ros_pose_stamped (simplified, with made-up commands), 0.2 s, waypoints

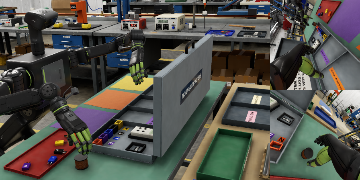R 511 -389 87, 0 0 -100, 98 -18 0, 78, tips 15 2 125, 21 94 126, 4 95 125, -12 94 122, -28 95 107. L 525 130 183, 41 1 -91, -2 100 1, 90, tips 15 6 124, 21 -99 126, 4 -100 126, -13 -100 122, -28 -100 105. Base. Camera 1185 -1250 679, -42 84 -34, 90 44 -5
right_pose: {position: {x: 0.5112, y: -0.3888, z: 0.0872}, orientation: {x: -0.767, y: -0.641, z: 0.001, w: 0.001}}
right_gripper: {position: 0.0780}
right_thumb: {thumb_x: 0.0152, thumb_y: 0.0015, thumb_z: 0.1252}
right_index: {index_x: 0.0209, index_y: 0.0938, index_z: 0.1259}
right_middle: {middle_x: 0.0041, middle_y: 0.0952, middle_z: 0.1252}
right_ring: {ring_x: -0.0122, ring_y: 0.0943, ring_z: 0.1215}
right_little: {little_x: -0.0281, little_y: 0.0951, little_z: 0.1069}
left_pose: {position: {x: 0.5245, y: 0.1297, z: 0.1826}, orientation: {x: -0.008, y: 0.977, z: 0.005, w: 0.211}}
left_gripper: {position: 0.0904}
left_thumb: {thumb_x: 0.0148, thumb_y: 0.0059, thumb_z: 0.1242}
left_index: {index_x: 0.0211, index_y: -0.0994, index_z: 0.1256}
left_middle: {middle_x: 0.0045, middle_y: -0.0996, middle_z: 0.1257}
left_ring: {ring_x: -0.0129, ring_y: -0.0995, ring_z: 0.1216}
left_little: {little_x: -0.0283, little_y: -0.0995, little_z: 0.1050}
base: {forward: 0.0000, left: 0.0000, turn_left: 0.000}

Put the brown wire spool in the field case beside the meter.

right_pose: {position: {x: 0.5113, y: -0.3893, z: 0.0668}, orientation: {x: -0.767, y: -0.641, z: 0.000, w: 0.001}}
right_gripper: {position: 0.0698}
right_thumb: {thumb_x: 0.0152, thumb_y: 0.0105, thumb_z: 0.1252}
right_index: {index_x: 0.0209, index_y: 0.0888, index_z: 0.1259}
right_middle: {middle_x: 0.0041, middle_y: 0.0912, middle_z: 0.1252}
right_ring: {ring_x: -0.0123, ring_y: 0.0931, ring_z: 0.1215}
right_little: {little_x: -0.0281, little_y: 0.0936, little_z: 0.1073}
left_pose: {position: {x: 0.5245, y: 0.1296, z: 0.1827}, orientation: {x: -0.008, y: 0.977, z: 0.005, w: 0.211}}
left_thumb: {thumb_x: 0.0149, thumb_y: 0.0052, thumb_z: 0.1242}
left_index: {index_x: 0.0210, index_y: -0.0985, index_z: 0.1256}
left_middle: {middle_x: 0.0045, middle_y: -0.0998, middle_z: 0.1257}
left_ring: {ring_x: -0.0128, ring_y: -0.0992, ring_z: 0.1215}
left_little: {little_x: -0.0282, little_y: -0.0997, little_z: 0.1051}
